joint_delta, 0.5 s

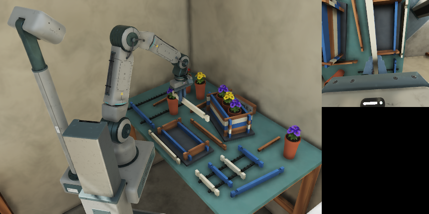R joints 13 20 -20 114 9 47 96, 442 -220 1018, -1 0 -100, -72 69 0, 11. Torso joints 558. Base. Camera -830 -495 1913, 77 24 -59, 24 -97 -9

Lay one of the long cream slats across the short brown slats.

R508532508516518454485496
